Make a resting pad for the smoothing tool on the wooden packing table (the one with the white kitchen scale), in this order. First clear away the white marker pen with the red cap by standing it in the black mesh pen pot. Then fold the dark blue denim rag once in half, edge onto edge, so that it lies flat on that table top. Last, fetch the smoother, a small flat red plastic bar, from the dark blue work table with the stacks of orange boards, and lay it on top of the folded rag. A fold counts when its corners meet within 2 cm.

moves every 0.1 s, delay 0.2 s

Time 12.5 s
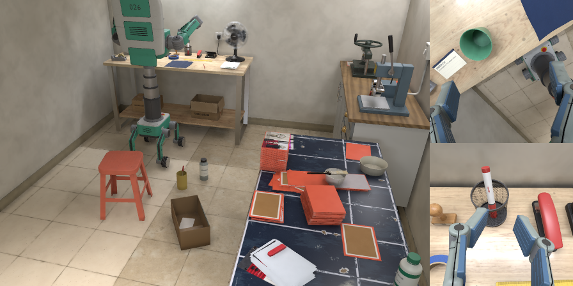C528 R422730999522560577589519459034e455657999 L353695999499600500577500436097e279617999

R498503457492515509500 L513519487501513500493e512508510
R499503457492515509500 L513518486500513500500
R498503458492515510503 L512518486500513499493
R498503457492515510500 L512519486500513499500
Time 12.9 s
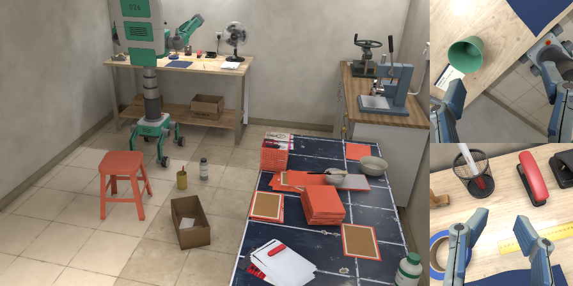C528 R422731999528571565575526439034e459652999 L359704999500600500562501421084e284620999

R498502457493515510500 L512518487500514500493
R498503457493515510500 L512518487500514500500
R498503457492515509500e512499491 L512518487500513500494
R498503457492515509500e513501491 L513518487500513500500
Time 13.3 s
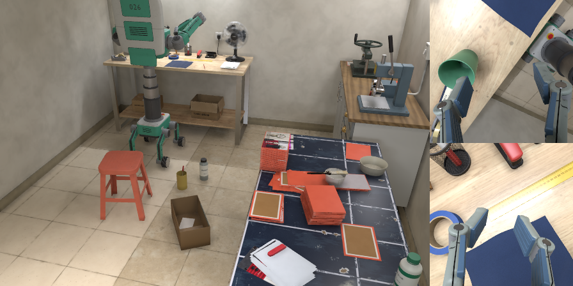C528 R421733999529581551555529422037e463649999 L364713999499600500544500410070e290623999

R498503458492515510500e513501490 L512519487500513499493
R498503458492515510500e514501489 L512519487500514499500
R497502457492514509500e514502489 L512518486500514500494
R497503458492515509500e515503489 L512518486500513500500
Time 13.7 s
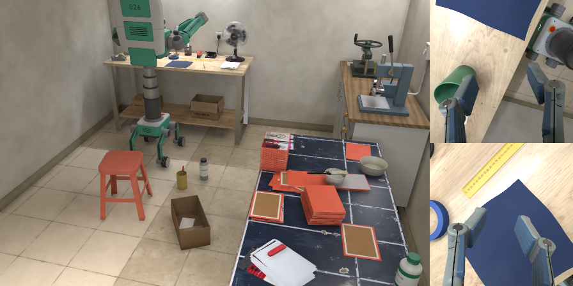C528 R421735999526590535533526409037e469649999 L370721999500600500526500403056e296628999

R497504458492515510500e515504489 L511520487500513500494
R497508461493515510500e516507489 L510522488500513500500
R497512464493515510500e516511491 L510525489500514499496
R497519468492515509500e515515495 L508530490500514499500
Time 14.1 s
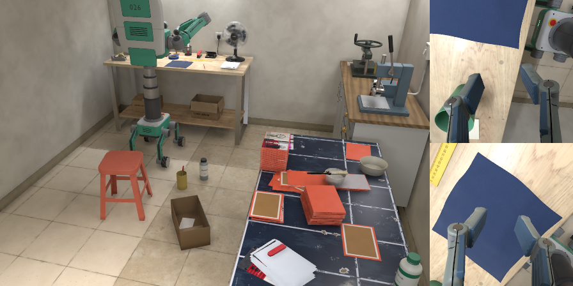C528 R420737999519596521509519402037e476650999 L375730999499600500505500400044e304633999

R497524473492514509500e513519498 L506534492500513499500
R497531479493513509500e512523500 L504539494500512500500
R498534485494512508500e510526503 L503540496500512500500
R498530492495509506500e503517506 L501533498501509499500
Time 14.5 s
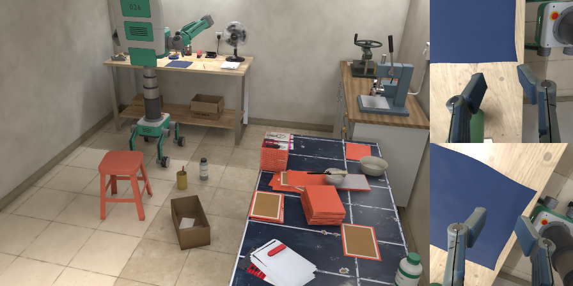C528 R419747999508599507486508401037e481657999 L379745999500600500485500401040e312641999

R498522497497506504500e485488510 L500523499501506499497
R498511499499503502500e482478508 L498511499
hold
L498498499
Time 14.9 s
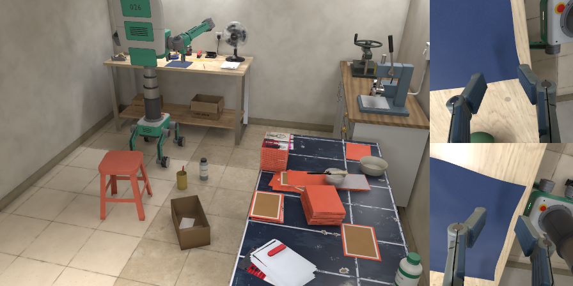C528 R419759999500600500473500404037e478656999 L380759999499600500473500404040e317648999

hold
hold
R499498499
hold
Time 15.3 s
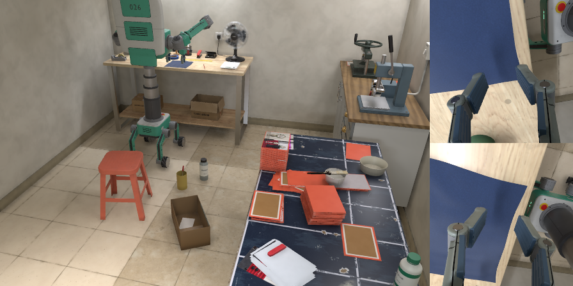C528 R419759999500600500473500404037e478655999 L380759999500600500473500404037e317648999

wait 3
R498499500 L498498499
R497499501 L498497499
hold
hold
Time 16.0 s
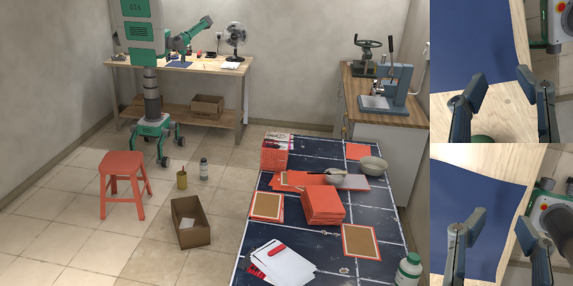C528 R418759999500600500473500404037e477655999 L380758999500600500473500404037e317647999

hold
R498508499e482487509 L498510500
R498518500499500500500e464476518 L498521502
R498519502e461478519 L497523502499500500500
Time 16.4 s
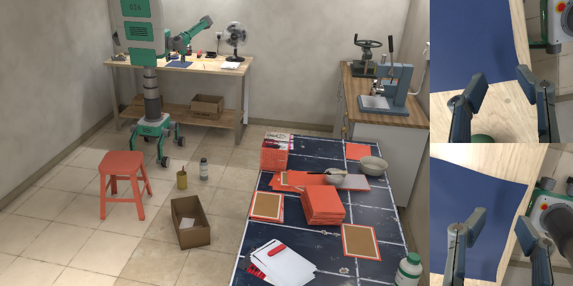C528 R418761999500600500473500404037e474653999 L380760999500600501473500404037e317648999

R499516502500501500500e465486517 L498518501
R499512500e472491513 L499514499
R499509499500500500493e478495511 L500510499501500499493
R500505500e488499507 L500505501
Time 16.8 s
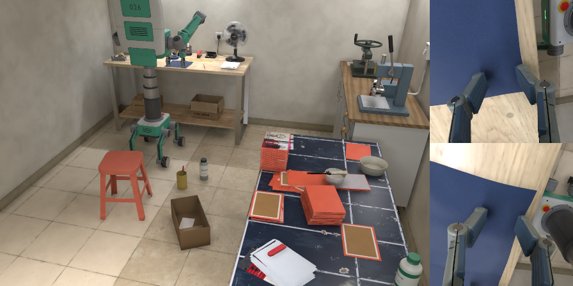C528 R418769999500600499473499404037e459645999 L379769999500600499473499404037e320654999

R500501502501500500486e497503503 L500501503500500500486
R501501503 L500501504
R501501504500500500490 L500501504500500500490
R501501504500500500490 L500501504500500500490
